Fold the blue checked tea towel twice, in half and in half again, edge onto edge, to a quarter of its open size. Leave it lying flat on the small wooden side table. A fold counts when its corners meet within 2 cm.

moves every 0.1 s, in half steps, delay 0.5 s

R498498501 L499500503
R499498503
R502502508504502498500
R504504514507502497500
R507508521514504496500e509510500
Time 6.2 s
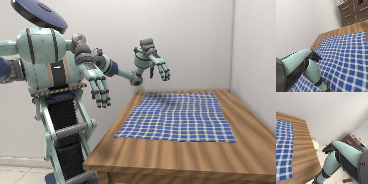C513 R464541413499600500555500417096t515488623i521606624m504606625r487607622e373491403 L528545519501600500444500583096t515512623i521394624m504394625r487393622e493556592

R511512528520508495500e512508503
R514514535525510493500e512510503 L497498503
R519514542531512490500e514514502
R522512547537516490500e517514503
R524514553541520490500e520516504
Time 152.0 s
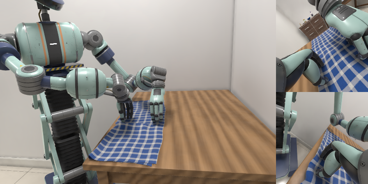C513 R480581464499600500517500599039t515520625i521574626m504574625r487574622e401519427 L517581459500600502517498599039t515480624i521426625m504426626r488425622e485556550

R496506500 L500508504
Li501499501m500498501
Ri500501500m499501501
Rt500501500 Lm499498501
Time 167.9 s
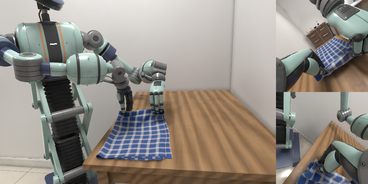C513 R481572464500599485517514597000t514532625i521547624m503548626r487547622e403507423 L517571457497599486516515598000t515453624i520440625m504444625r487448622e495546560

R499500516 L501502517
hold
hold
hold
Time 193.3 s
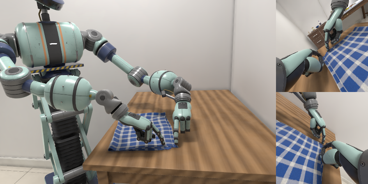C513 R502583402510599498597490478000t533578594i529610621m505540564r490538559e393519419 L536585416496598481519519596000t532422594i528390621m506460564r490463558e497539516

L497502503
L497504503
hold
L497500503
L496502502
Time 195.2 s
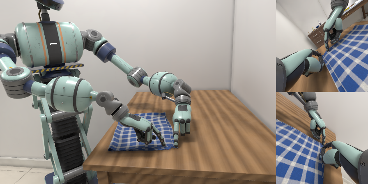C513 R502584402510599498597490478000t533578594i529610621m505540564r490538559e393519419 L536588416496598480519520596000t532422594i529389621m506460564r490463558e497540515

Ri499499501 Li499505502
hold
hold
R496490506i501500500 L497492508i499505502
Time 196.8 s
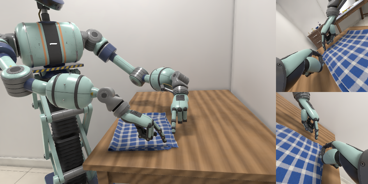C513 R504581403510599498597490478000t533578594i529610622m505540564r490538559e394518419 L537581430497598481520519596000t532422594i529390622m506460564r490463558e499542529

R496504511 L499516512
R493502508 L496510506
R490498507 L497502503
hold
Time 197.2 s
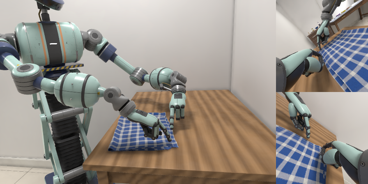C513 R509582406510600498597490478000t533578594i529610622m505540564r490538559e399517425 L537583442497598481519520596000t532422594i529390622m506460564r490463558e499544540

hold
hold
L499504503
L498508501
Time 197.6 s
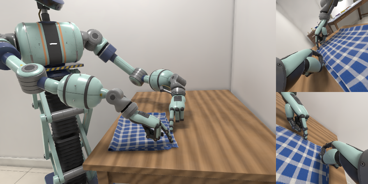C513 R510583406510599498597490478000t533578594i529610622m505540564r490538559e402518427 L537586444496598481519519596000t532422594i529390622m506460564r490463558e498545543

L496508502
Li500501500
hold
hold
Li500502500
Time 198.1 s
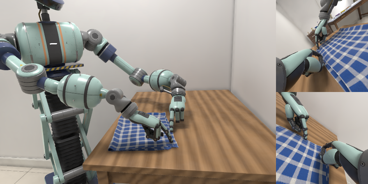C513 R510583406510599498597490478000t533578594i529610622m505540564r490538559e401518427 L537587444496598481520519596000t532422594i529390622m506460564r490463558e498545542

L498504501i499503500
hold
L497502503i499503501
hold
Li500503502
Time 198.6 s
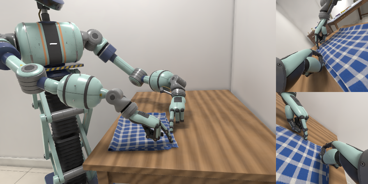C513 R510583406510599498597490478000t533578594i529610622m505540564r490538559e401518427 L537587443496598480519520596000t532422594i529389621m506460564r490463558e498545542

Li500504502
hold
R490496507
R490502507 Li500504502
R488506508
R490504507 L499504503
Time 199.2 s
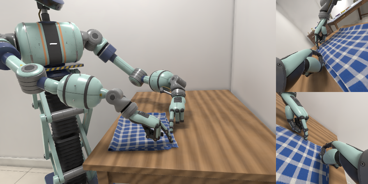C513 R510583406510599498597490478000t533578594i529610622m505540564r490538559e401518427 L537588443496598480520520596000t532422594i529389621m506460564r490463558e497545542

Ri499500500 Li499504502
R490498507i499499500
hold
Li499504501
hold
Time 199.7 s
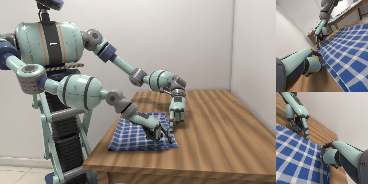C513 R510585407510599498597490478000t533578594i529610621m505540564r490538559e401518428 L537587443496598480519520596000t532422594i529389621m506460564r490463558e498545542

R489496505i500498501 Li499504501
R488496503
R488496499 L497504503
R488496499i499497501 Li499505501
R488496499
R488496499
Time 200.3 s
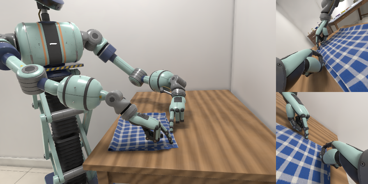C513 R510585407510599498597489478000t533578594i529611621m505540564r490538559e401519428 L537587443496598480520521596000t532422594i529390621m506460564r490463558e497545542

Ri498497501
Li500504502
L499506503
hold
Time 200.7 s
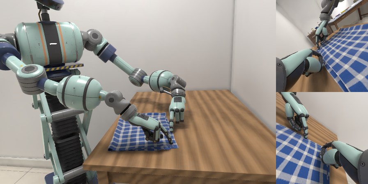C513 R509585406510599498597489478000t533578594i530611621m505540564r490538559e401519428 L537587443496598480520520596000t532422594i528390621m506460564r490463558e497545542

L497504503
R488496503
R487496501
R488496499 L499506503502500499500
R488496499
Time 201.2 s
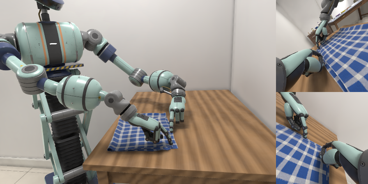C513 R509585405511599498597489478000t533578594i529610621m505540564r490538559e401519428 L537587443496598480519521596000t532422594i529390621m506460564r490463558e497545542

R487496501 L497504503
R487496501
R489494501
R487494501 L499506503
R488496503i498499501
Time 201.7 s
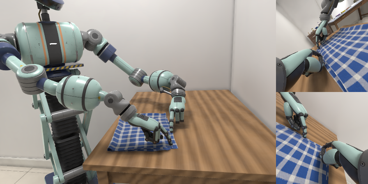C513 R509585404510599498597489478000t533578594i529609621m505540564r490538559e402518428 L537587443496598480519521596000t532422594i529390621m506460564r490463558e497545542

R489496505501500502500 L497504503
hold
hold
L499506503
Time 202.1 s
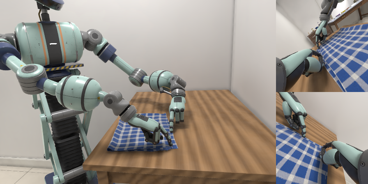C513 R509585403510599498597489478000t533578594i529609621m505540564r490538559e402518428 L537587443496598480519521596000t532422594i529390621m506460564r490463558e497545542

Ri499500500
R487496506
R488494503
R487494501
